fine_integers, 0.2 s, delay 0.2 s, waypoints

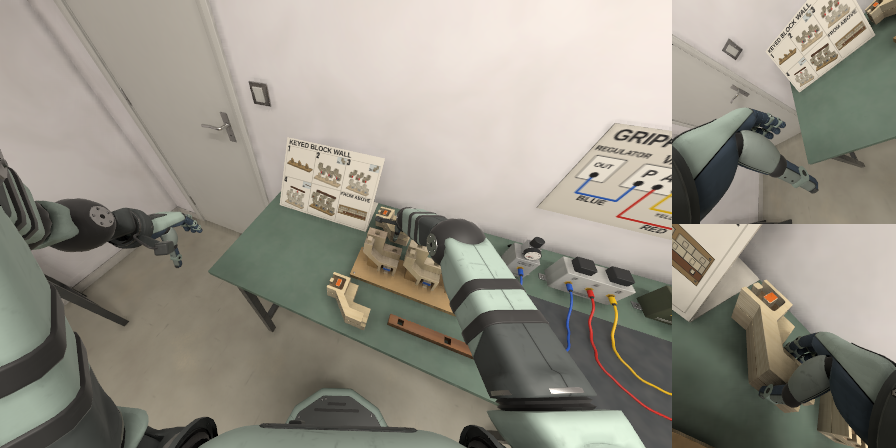R 688 -224 51, -3 8 -100, 88 -47 -6, 54, tips 13 11 105, 18 77 106, 3 78 105, -11 78 102. L 420 334 329, 0 0 -100, -100 0 0, 79, tips 13 7 104, 17 -85 105, 3 -85 106, -11 -86 102. Base. Camera 135 2 727, 66 2 -75, 2 -100 0
68818,-22430,5124,-26181,-15734,-289,5369,1322,1129,10469,1796,7739,10555,288,7777,10509,-1059,7790,10200,41963,33398,32936,-22201,22165,-13,7912,1304,674,10439,1746,-8479,10536,302,-8517,10567,-1091,-8585,10220,0,0,0

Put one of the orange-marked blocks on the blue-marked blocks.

68995,-22416,5491,-26142,-15696,-388,3963,1659,5231,8947,1744,4896,10248,321,6250,10320,-1053,7257,10223,41932,33403,32938,-22199,22162,-11,8014,1290,745,10492,1739,-8576,10562,302,-8510,10571,-1096,-8588,10217,-3,3,-1
